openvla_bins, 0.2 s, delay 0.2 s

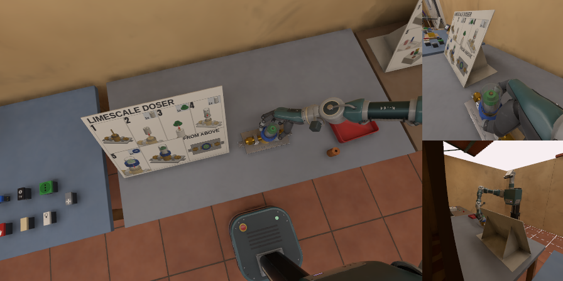R 219 -29 794, -36 62 70, -75 -64 19, 50, tips 15 15 124, 24 79 125, 6 80 125, -10 43 56, -22 42 51. Base. Camera 832, -1 -27 -96

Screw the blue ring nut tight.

128 128 128 128 134 151 94 128 128 128 128 128 128 128 128 128 128 128 128 128 128 128 128 128 128
